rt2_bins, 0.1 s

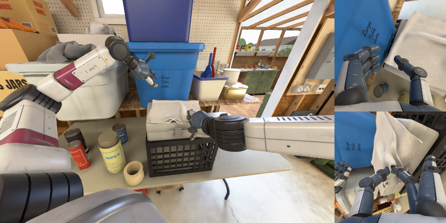R 520 237 1152, 56 72 -41, -1 -49 -87, 0, tips 0 -8 145, 23 84 143, 0 5 147, -23 85 143. L 555 482 1275, 74 -4 -67, -41 -82 -40, 31, tips 0 18 145, 23 -31 146, 0 -31 147, -23 -31 146. Head 38 28. Camera 126 56 1420, 69 55 -47, 62 -79 0

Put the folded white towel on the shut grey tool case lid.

0 128 128 127 132 130 126 255 128 128 128 128 128 128 128 128 128 128 128 128 128 128 128 128 128 128 192 128 128 128 128 128 128 128 128 128 128 128 128 128 128
